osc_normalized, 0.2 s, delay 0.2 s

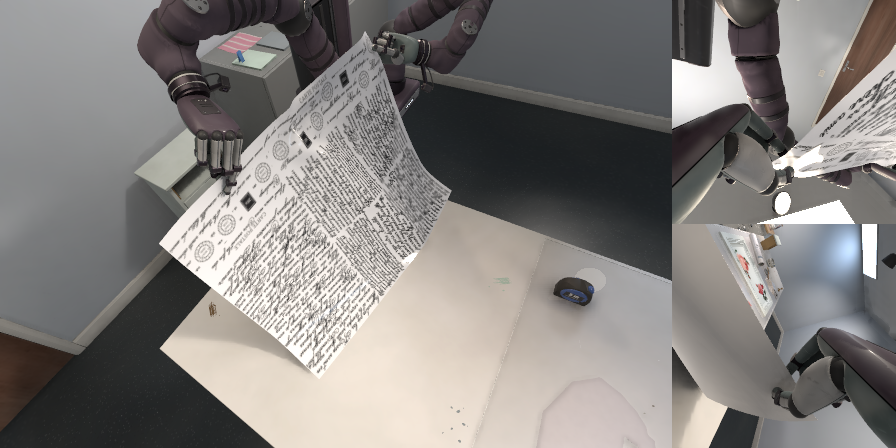R 237 -803 1344, 13 -53 -84, 99 -2 17, 0, tips 13 36 140, 16 46 143, 7 37 65, -9 36 57, -23 35 52. L 246 -277 1319, -11 -83 55, 99 -2 17, 0, tips 9 -34 140, 16 -45 142, 7 -38 65, -9 -36 58, -23 -35 52. Camera 664 -994 1754, -40 42 -81, 83 54 -13

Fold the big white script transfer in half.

[0.001, 0.002, 0.091, -0.001, 0.022, 0.002, 1.00, 0.000, 0.000, 0.000, 0.000, 0.000, 0.000, 0.000, 0.000, 0.000, 0.000, 0.000, 0.000, 0.000, 0.000, 0.000, 0.002, 0.000, 0.083, 0.005, 0.020, -0.002, 1.00, 0.000, 0.000, 0.000, 0.000, 0.000, 0.000, 0.000, 0.000, 0.000, 0.000, 0.000, 0.000, 0.000, 0.000, 0.000]
